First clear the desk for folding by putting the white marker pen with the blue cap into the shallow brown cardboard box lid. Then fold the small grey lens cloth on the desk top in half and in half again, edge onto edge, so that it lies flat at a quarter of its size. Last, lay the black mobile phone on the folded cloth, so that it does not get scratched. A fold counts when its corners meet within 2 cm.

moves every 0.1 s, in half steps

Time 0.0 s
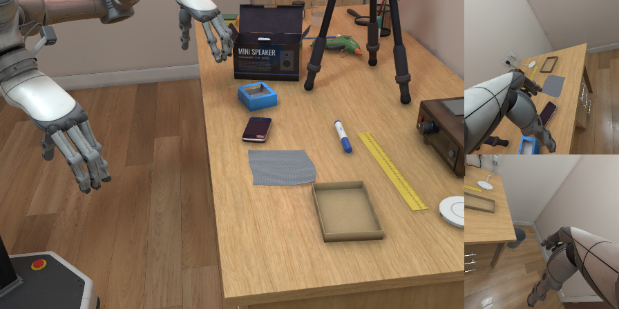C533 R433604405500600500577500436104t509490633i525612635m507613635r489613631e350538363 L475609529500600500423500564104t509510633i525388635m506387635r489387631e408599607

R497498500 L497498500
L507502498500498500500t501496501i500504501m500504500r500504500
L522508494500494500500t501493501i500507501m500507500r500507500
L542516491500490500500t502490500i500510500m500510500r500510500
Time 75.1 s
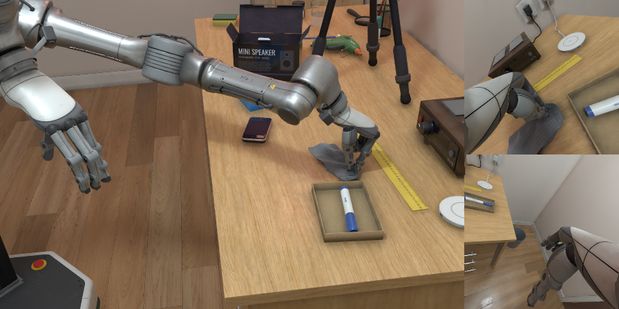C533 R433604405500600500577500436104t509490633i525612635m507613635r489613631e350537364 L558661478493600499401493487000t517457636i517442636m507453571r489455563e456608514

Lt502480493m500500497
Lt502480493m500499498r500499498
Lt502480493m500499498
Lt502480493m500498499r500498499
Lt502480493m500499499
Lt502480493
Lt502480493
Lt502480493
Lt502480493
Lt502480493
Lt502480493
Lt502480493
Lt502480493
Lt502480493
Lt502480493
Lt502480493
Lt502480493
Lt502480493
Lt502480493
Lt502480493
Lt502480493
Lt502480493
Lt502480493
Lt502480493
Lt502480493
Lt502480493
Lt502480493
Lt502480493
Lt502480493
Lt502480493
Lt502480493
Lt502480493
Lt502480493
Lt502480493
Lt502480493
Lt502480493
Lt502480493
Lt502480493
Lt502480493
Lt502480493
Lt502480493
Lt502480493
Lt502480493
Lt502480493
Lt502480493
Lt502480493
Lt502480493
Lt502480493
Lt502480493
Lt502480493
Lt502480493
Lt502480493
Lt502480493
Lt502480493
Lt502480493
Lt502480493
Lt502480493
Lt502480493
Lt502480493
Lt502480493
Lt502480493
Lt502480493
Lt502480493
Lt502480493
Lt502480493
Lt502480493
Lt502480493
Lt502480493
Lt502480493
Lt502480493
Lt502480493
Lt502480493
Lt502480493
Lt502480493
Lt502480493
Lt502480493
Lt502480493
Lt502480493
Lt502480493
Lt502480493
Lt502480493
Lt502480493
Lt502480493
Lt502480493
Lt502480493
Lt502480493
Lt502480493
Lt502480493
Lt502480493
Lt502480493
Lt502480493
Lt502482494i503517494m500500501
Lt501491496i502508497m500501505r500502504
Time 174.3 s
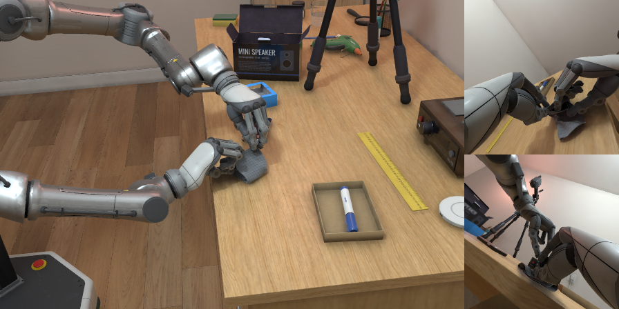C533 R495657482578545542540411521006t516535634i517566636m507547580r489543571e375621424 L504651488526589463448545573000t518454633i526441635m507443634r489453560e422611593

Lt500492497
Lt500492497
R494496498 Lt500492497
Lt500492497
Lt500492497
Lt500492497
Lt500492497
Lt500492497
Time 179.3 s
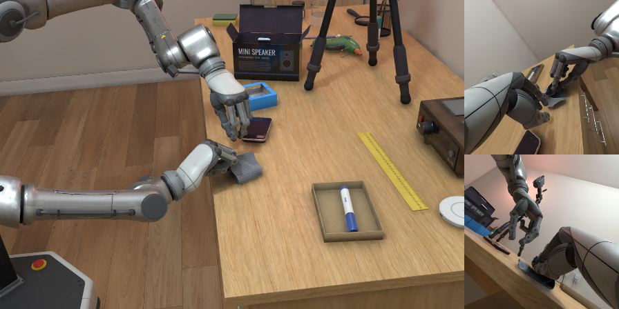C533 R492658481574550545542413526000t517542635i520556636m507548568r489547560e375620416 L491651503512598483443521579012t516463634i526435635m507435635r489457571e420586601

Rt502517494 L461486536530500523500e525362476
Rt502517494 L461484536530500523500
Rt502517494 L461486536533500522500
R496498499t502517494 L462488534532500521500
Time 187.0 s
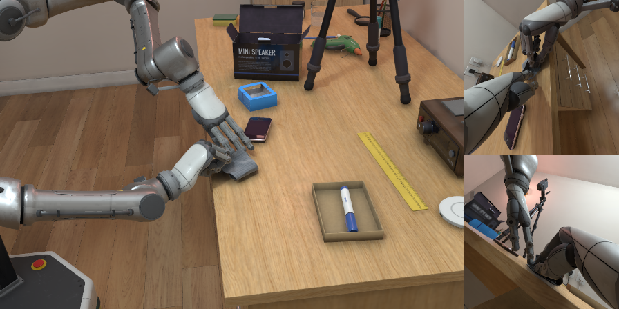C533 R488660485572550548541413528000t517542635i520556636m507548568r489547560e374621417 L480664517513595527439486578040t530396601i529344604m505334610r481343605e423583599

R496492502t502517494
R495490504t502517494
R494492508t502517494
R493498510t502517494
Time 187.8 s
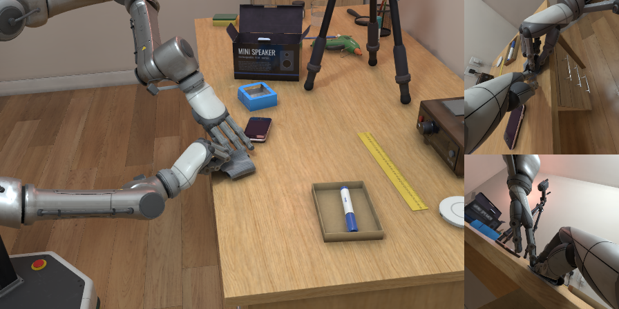C533 R488660487572550548541413528000t517542635i520556636m507548568r489547560e374622418 L480664517513595527439486578040t530396601i529345605m505334610r481343605e423583599

Rt502516494
Rt502516494
Rt502516494
Rt502516494
Rt502516494
Rt502516494
Rt502516494 L494490505
Rt502516494 L490478513
Rt502516494 L492466514503498500500
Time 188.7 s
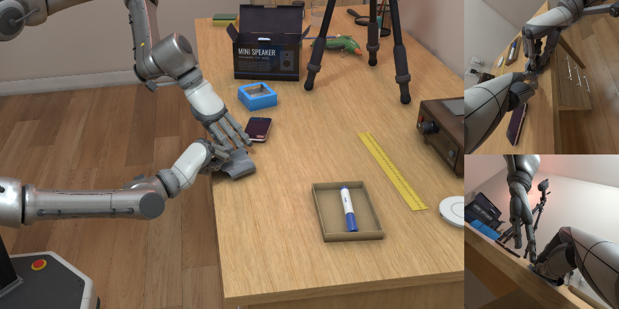C533 R488660487572550548541413528000t517542635i520556636m507548568r489547560e374622418 L479661518513595528439486578040t530396601i529345605m505334610r481343605e422579599

Rt502516494 L500458507504498501500
Rt502517494 L510462493507498500500
Rt502517494 L518470479509498502500
Rt502517494 L520482473506498502500
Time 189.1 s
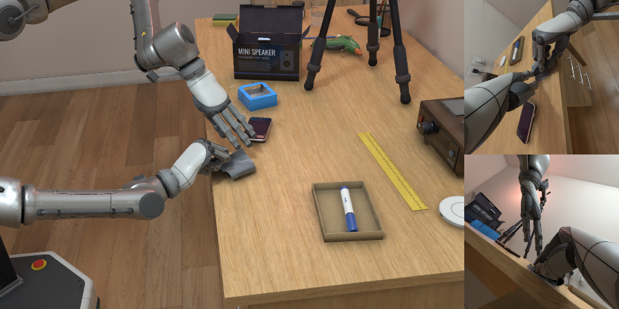C533 R488660487572550548541413528000t517542635i520556636m507548568r489547560e374622418 L482654516512594533438481576040t530396601i529345605m505334610r481343605e425574597

Rt502516494 L518494473504498501500
R497498498t502516494 L512506484
Rt502516494 L506514495
Rt502517494 L502516504
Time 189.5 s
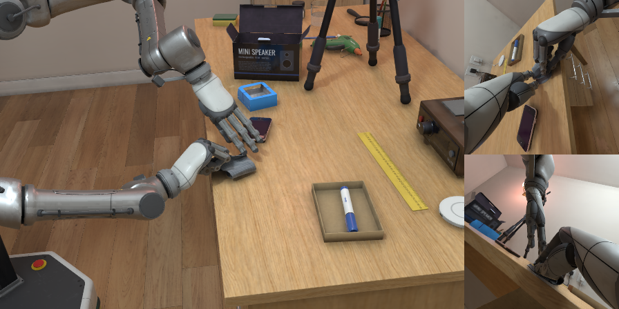C533 R488660487572550548541413528000t517542635i520556636m507548568r489547560e374622418 L484657514511593534438480576040t530396601i529345605m505334610r481343605e428581594

Rt502517494 L502514507
Rt502517494 L504514505
Rt502516494 L504514505
Rt502516494 L504514505
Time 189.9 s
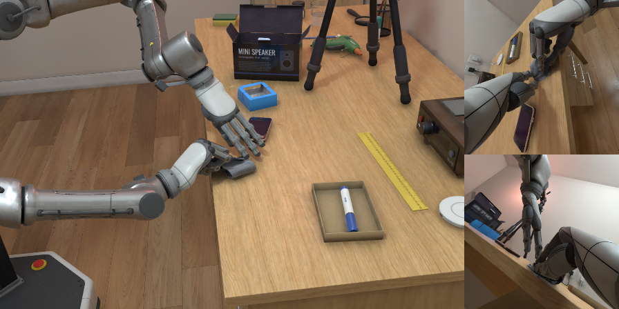C533 R488660487572550548541413528000t517542635i520556636m507548568r489547560e373622418 L486660515512593534438480576040t530396601i529345605m505334610r481343605e428584594

Rt502516494 L502512504
Rt502517494 L500508503
Rt502517494
Rt502516494
Rt502516494
Rt502516494 Li500501500
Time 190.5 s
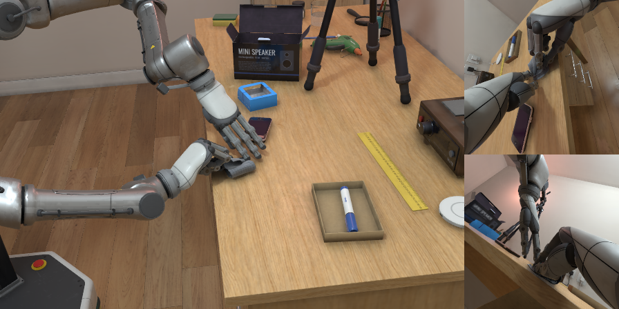C533 R488660487572550548541413528000t517542635i520556636m507548568r489547560e373622418 L486662515512593534438480576040t530396601i529345604m505334610r481343605e428585594

Rt502516494i501483493
R497496500t501510497i500490496m500499504r500498503
R499492502t500501499i498500499m500498508r500499506
R499490502t499496500i496506500m500499507r500497509
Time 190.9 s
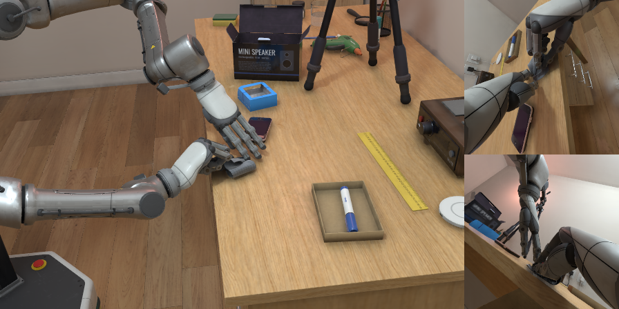C533 R488660487572550548542413528000t517542634i519557636m507546573r489545565e374622418 L486662515512593534438480576040t530396601i529345604m505334610r481343605e428585594

R497490500i497507500m500500507r500498507
R489492494t499496500i498507499m500501506r500499505
R483494490t500498500i500503500m500500503
R480496487i500501500m500500502r500500501
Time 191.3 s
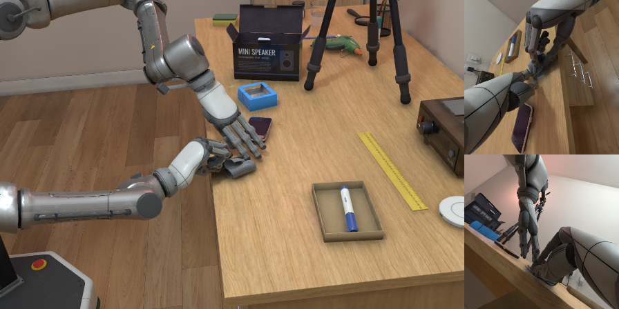C533 R486659486572550548542413528001t516538634i517563635m507547580r489544571e372623414 L486662515512593534438480576040t530396601i529346604m505334610r481343605e428585594

R480496487t501504500i500498501
R481494488500500500500t501505500i500495500
R479492484499500502500t501505500i501494500
R475490476t501505500i501494500
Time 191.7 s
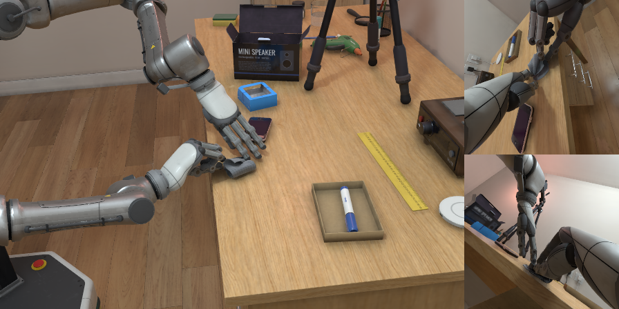C533 R483658483572551547542414528000t517542634i517559636m507547580r489543571e369625407 L486662515512593534438480576040t530396601i529346604m505334610r481343605e428585594

R472488471498500503500t501504500i501494499
R475488474t500503499
R480492483499498502500t501509497i501490497m500500498r500500498
R489496492t501514495i502486495m500500496r500500497
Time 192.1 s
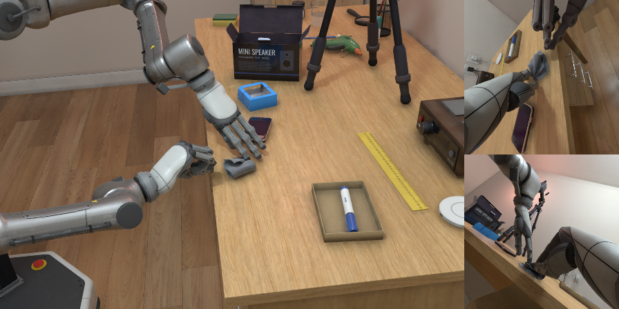C533 R478657478571553547544415530000t517544634i518556636m507547579r489543570e365626399 L486662515512593534438480576040t530396601i529346604m505334610r481343605e428585594

Rt502515495i503484494r500500497
Rt502515495m500500497r500500497
Rt502515494m500500497r500500497
Rt501514495m500500497r500500497
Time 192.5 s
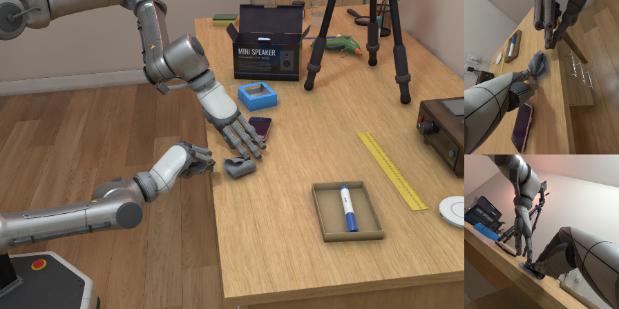C533 R478657478571553547544415530000t518545634i519556636m507547575r489544566e365626398 L486662515512593534438480576040t530396601i529346604m505334610r481343605e428585594

Rt501514495i501486494m500500497r500500497
Rt501515495i501485494m500500497r500501497
R498498499t501515495i502485494m500500497r500501497
Rt502515494m500500497
Rt501514495m500500497r500501498
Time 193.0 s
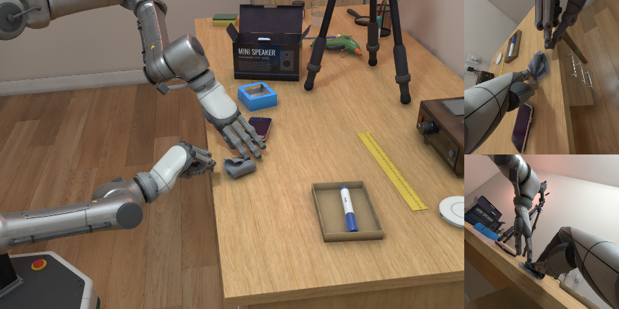C533 R478657478571553547544415530000t518545634i518556636m507547571r489545562e366626398 L486662515512593534438480576040t530396601i529346604m505334610r481343605e428585594

Rt501514495i502485494m500501498
Rt501514495i502484494r500501499
R507492500499502502500t501511496i502488496m500501501r500500501
R519484502t500501498i501498498m500499506r500499505
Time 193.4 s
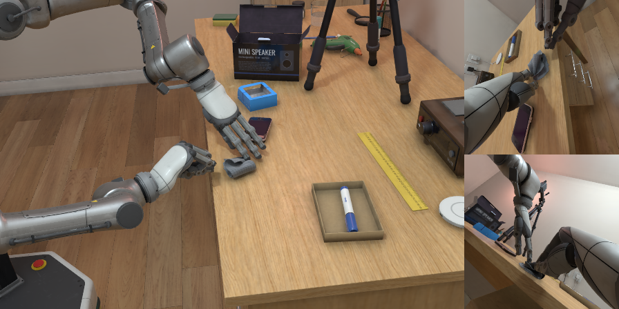C533 R479656478571553546544415530000t518545635i518555636m507548569r489545561e366625398 L486662515512593534438480576040t530396601i529346604m505334610r481343605e428585594

R528478503498502503500t499492500i499509500m500498509r500499507
R532478504498502503500t499491500i498514501m500499509r500500507
R531484506498502503500m500500506r500499506
R526490509499502502500i499506500
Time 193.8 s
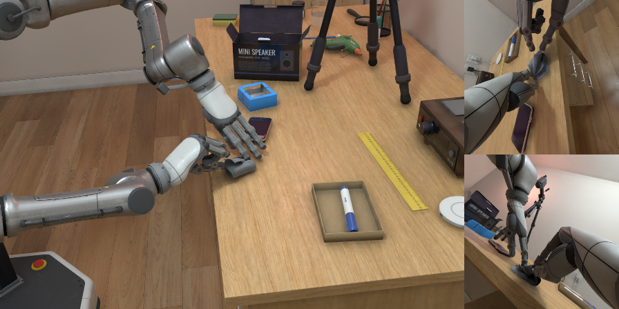C533 R486653478570556545547417530004t516536634i517566636m507547579r489544569e372619403 L486662515512593534438480576040t530396601i529346604m505334610r481343605e428585594

R521496516
R518500516i500499499
R514502515
R507504518
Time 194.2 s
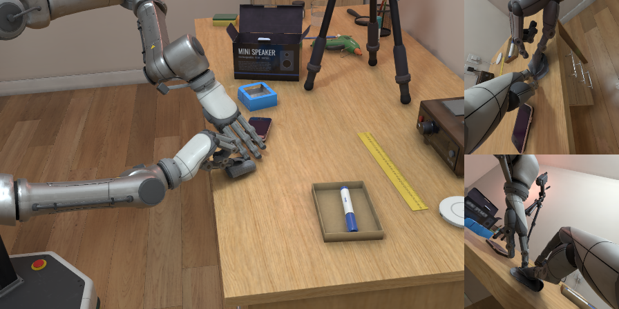C533 R490653482570556545547417530005t516535635i517566635m507547580r489543571e375616410 L486662515512593534438480576040t530396601i529346604m505334610r481343605e428585594

R500506517
R492506517
R488506513
R486506515
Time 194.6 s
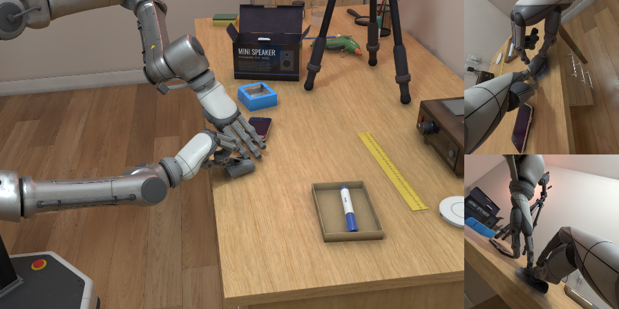C533 R490655485570556544547417530006t516535635i517566635m507547580r489543571e375617413 L486662515512593534438480576040t530396601i529346604m505334610r481343605e428585594

R488506516
R488504516
R488504513
R490504510
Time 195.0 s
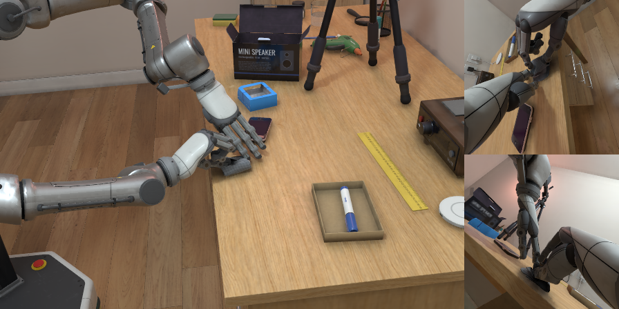C533 R488657488570556544547417530006t516535635i517566635m507547580r489543571e374620414 L486662515512593534438480576040t530396601i529346604m505334610r481343605e428585594

R494504505
hold
hold
L497494500
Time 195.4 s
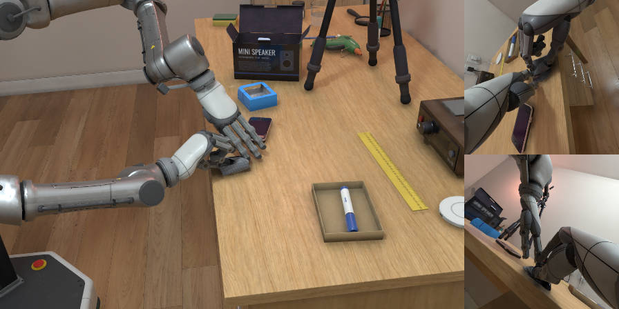C533 R488658489570556544547417530005t516535634i517566635m507547580r489543571e374621415 L486662515512593534438480576040t530396601i529346604m505334610r481343605e428585594

R496500499 L499492502
L498494506
L496496512
L495496514
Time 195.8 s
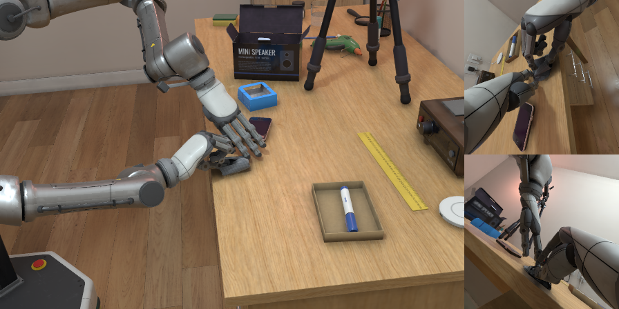C533 R488658489570556544547417530005t516535634i517566635m507547580r489543571e374621415 L486661517512593534438480576040t530396601i529346604m505334610r481343605e427583595

Rt500499500 L496494515
L496492515
L496486515
Rt500498500 L494474518
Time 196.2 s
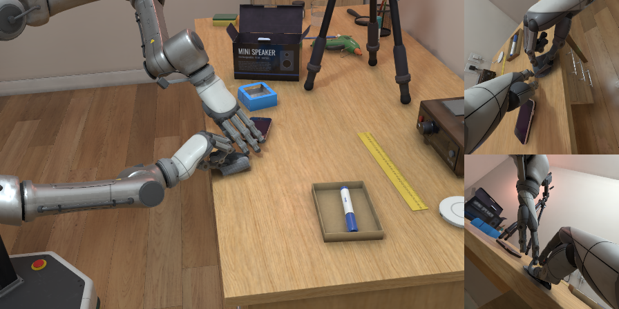C533 R488658489570556544547417530005t516535634i517566635m507547580r489543571e374621415 L486660520512593534438480576040t530396601i529346604m505334610r481343605e426578596

L496464519
L496464519
L496472515502500501500
L497484508
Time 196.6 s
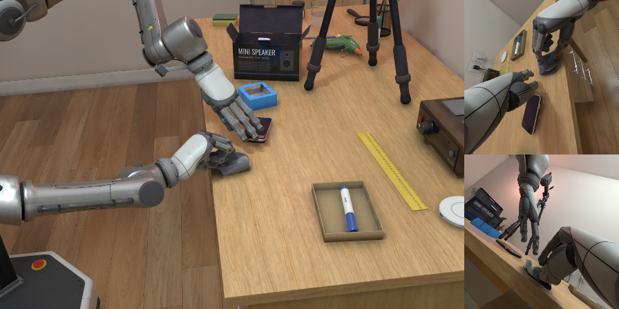C533 R488658489570556544547417530006t516535634i517566635m507547580r489543571e374621415 L485653523512593534438480576040t530396601i529346604m505334610r481343605e425564596

hold
hold
hold
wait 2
L496496502
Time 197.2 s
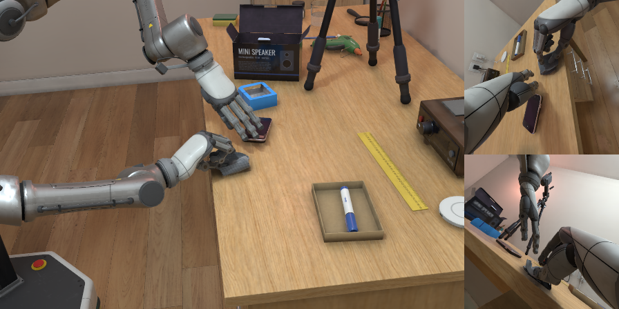C533 R488658489570556544547417530005t516535634i517566635m507547580r489543571e374621415 L485653524511593534438480576040t530396601i529346604m505334610r481343605e425563596

Rt500498501
hold
hold
L486500499501494498500
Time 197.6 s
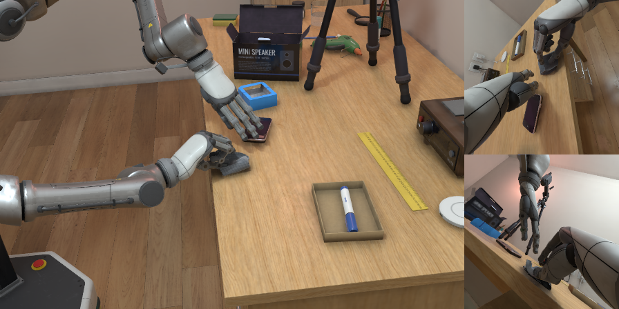C533 R488658489570556544547417530006t516535635i517566635m507547580r489543571e374621415 L485653524511593535438480575040t530396601i529346604m505334610r481343605e425563596

L472502497502488497500
L459504495504482495500
L452506491504476495500
L448508489505474496500
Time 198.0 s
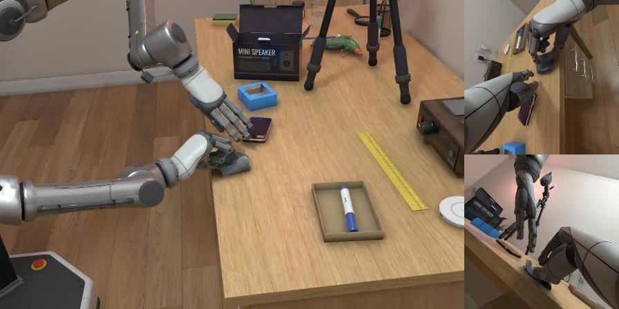C533 R488658489570556544547417530006t516535635i517566635m507547580r489543571e374621415 L477654522509592538426480564040t530396601i529346604m505334610r481343605e424569597

L450508490506474495500
L454510488506476495500
L458512486506478495500
Rt500498500 L466516482509480494500
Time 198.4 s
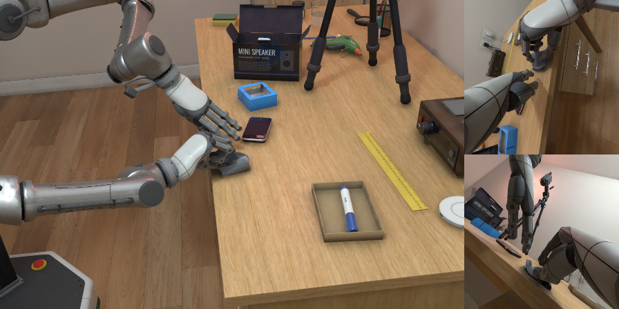C533 R488658489570556544547417530006t516535635i517566635m507547580r489543571e374621415 L467657520505590543415481549040t530396601i529346604m505334610r481343605e426584596

L474518478511482496500
L481516478510486497500
L487512480508490496500
L494508481
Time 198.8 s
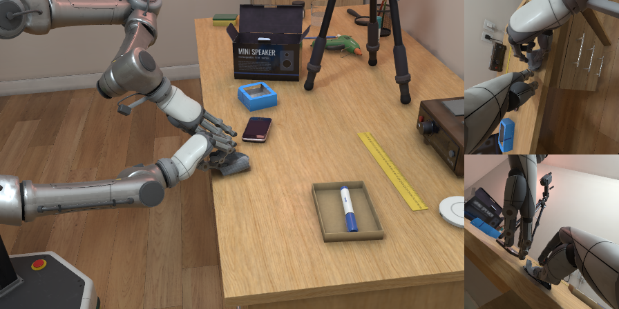C533 R488658489570556544547417530006t516534634i517566635m507547580r489543571e374621415 L464660516503587549410481540040t530396601i529346604m505334610r481343605e430600590

L500502480
L502500481
L502502481
L501504488
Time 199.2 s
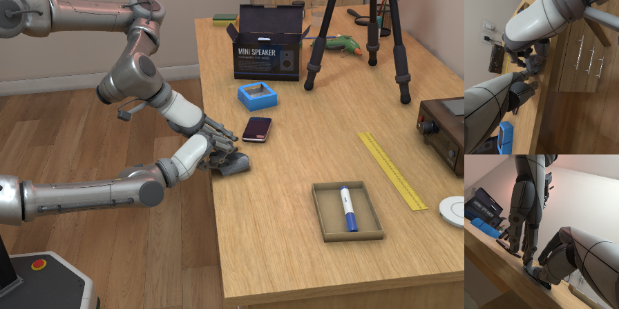C533 R488658489570556544547417530006t516534634i517566635m507547580r489543571e374621415 L465661512503587549410481540040t530396601i529346604m505334610r481343605e432605585

L499506494
L498504499
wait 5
L498498499
hold
hold
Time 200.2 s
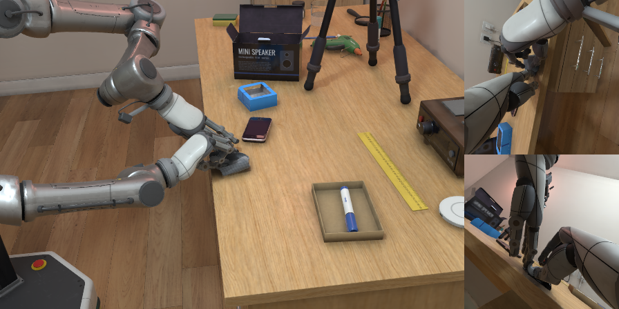C533 R488658489570556544547417530006t516534634i517566635m507547580r489543571e374621415 L465662511503587549410481540040t530396601i529346604m505334610r481343605e432606585

hold
L498500499
hold
R499498494 L497500500
R498496489 Li500499500
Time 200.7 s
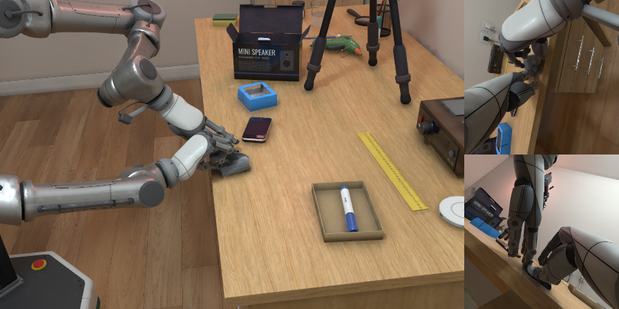C533 R488658488570556544547417530006t516534634i517566635m507547580r489543571e374620415 L465663511503587549410481540040t530396601i529345604m505334610r481343605e432607585

R497496488
R498498489 Li500500501
R498498489
R498498489
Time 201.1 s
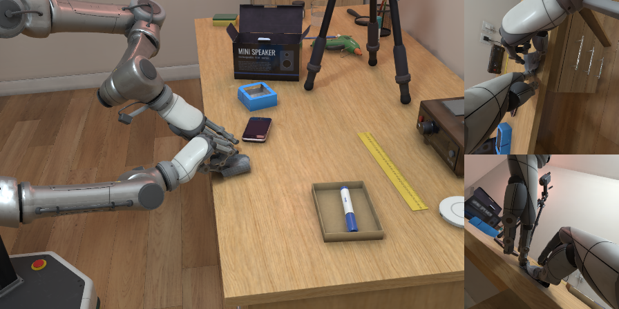C533 R488658486570556544547417530006t516534634i517566635m507547580r489543571e374620413 L465663511503587549410481540040t530396601i529344604m505334610r481343605e432606585

Li500501501
hold
hold
R494494501 Li500501500
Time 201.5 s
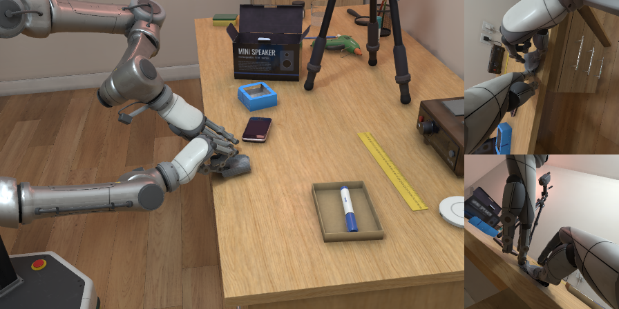C533 R488658485570556544547417530006t516534634i517566635m507547580r489543571e374620413 L465663511504587549410481540040t530396601i529344604m505334610r481343605e432606585

R493490502
R492494504
R491498506t500501500 Li500501501
R492502504
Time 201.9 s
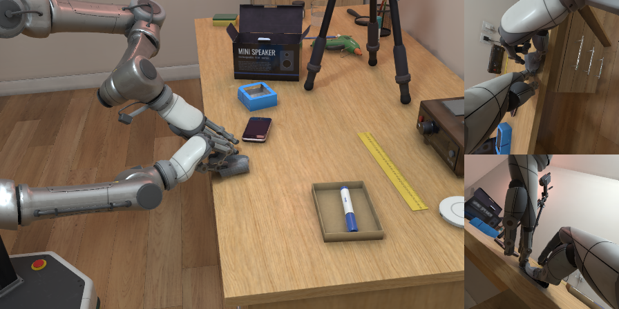C533 R487658486570556544547417530007t516534634i517566635m507547580r489543571e373621412 L465663511503587549410481540040t530396601i529345604m505334610r481343605e432606585

R494506501
hold
Li501500501
hold
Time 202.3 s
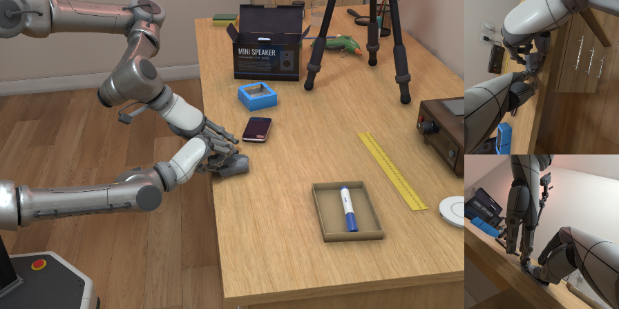C533 R487659486570556544547417530004t516536634i517566635m507547580r489543571e373621412 L465663511503587549410481540040t530396601i529345605m505334610r481343605e432606585

hold
Rt500498500 L497498498
Rt500497500 L496498495i501501500
L496498492
R497498500t499497501 L496498492
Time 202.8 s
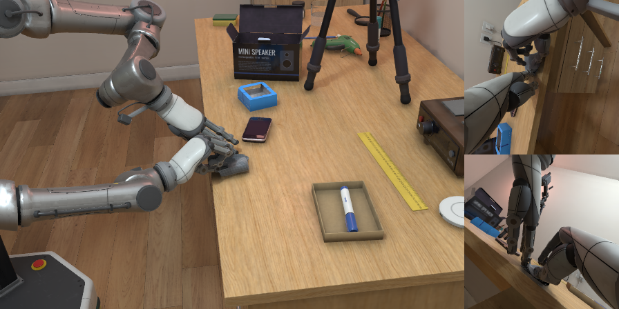C533 R487659486570556544547417530004t516536634i517566635m507547580r489543571e373621412 L465662510504587549410481540039t530396601i529346605m505334610r481343605e432607584

L496498492
Rt499496501 L495498494
Rt499496501 L495498494
L495496494i500499500
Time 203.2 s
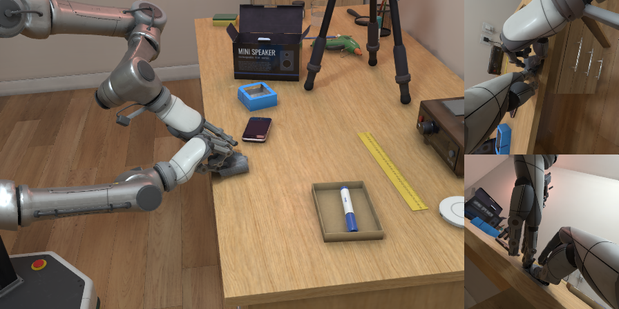C533 R487659486570556544547417530005t516536634i517566635m507547580r489543571e373621412 L464662509503587549410481540039t530396601i529346605m505334610r481343605e433609583

Rt499496501
L498498499
Rt499495501
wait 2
R497496500
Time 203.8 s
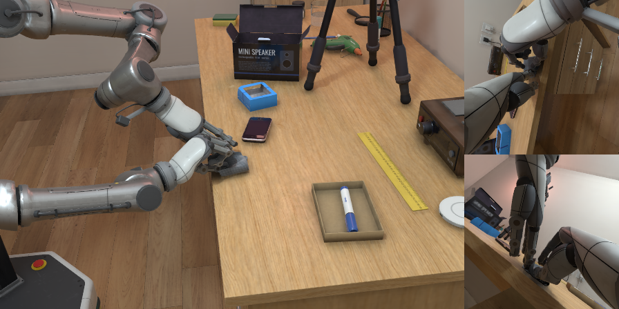C533 R487659486570556544547417530005t516535634i517566635m507547580r489543571e373621412 L464662508503587549410481540040t530396601i529345605m505334610r481343605e433609582

R497492500 Li500501500
R497488498t499495501
R497484498
R496478495
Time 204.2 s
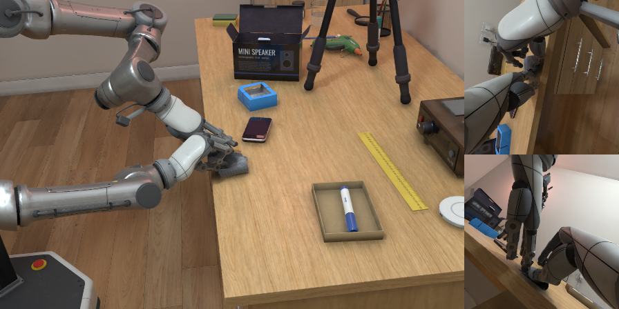C533 R487656486570556544547417530010t515531635i517566635m507547580r489543571e373621411 L464662508503587549410481540040t530396601i529346604m505334610r481343605e433609582

R494472495t501502499
R484476491t501504499
R474486488
R470492487
